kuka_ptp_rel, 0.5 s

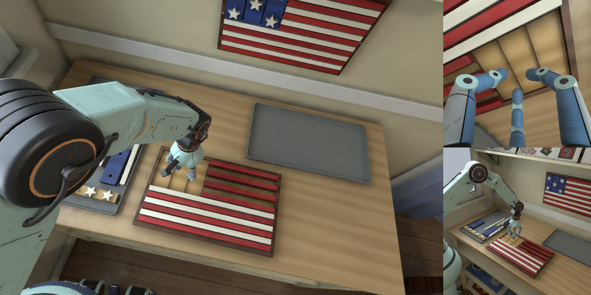R joints 27 42 95 4 43 -62, 464 -232 905, -5 5 -100, 85 53 -2, 32, tips 0 -24 146, 20 12 146, -20 12 146. Torso joints 320. Base. Camera 160 -308 1647, 47 -3 -88, 14 -99 10

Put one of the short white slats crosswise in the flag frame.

PTP_REL {A1 -10.74, A2 -0.87, A3 1.71, A4 -1.49, A5 -2.12, A6 -6.58}
GRIP(32.4)
